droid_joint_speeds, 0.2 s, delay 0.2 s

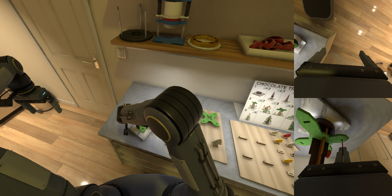R joints -60 52 -22 100 -50 26 83, 487 99 993, 57 4 -82, -7 100 0, 2. L joints 4 11 -25 78 -13 82 -27, 400 464 1164, 0 0 -100, 0 100 0, 110. Torso joints 569. Base. Camera 54 0 1585, 70 -2 -71, -3 -100 0

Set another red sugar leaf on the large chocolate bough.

[-0.01, 0.03, -0.03, 0.02, -0.02, -0.04, 0.03, 0.97, 0.00, 0.00, 0.00, 0.00, 0.00, 0.00, 0.00, 0.00, 0.000, 0.000, 0.000, 0.00]
